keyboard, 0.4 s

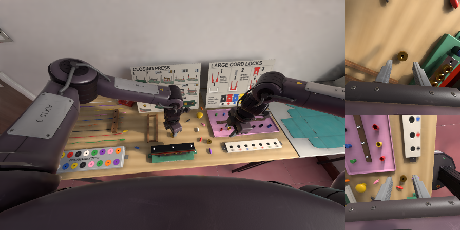R 285 536 264, 0 100 0, 8 0 -100, 44. L 0 622 304, 0 100 0, 46 0 -89, 44. Base. Head -2 56. Camera 692, 0 83 55, 100 0 0

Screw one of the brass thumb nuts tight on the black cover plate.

L> d1 f6 e23
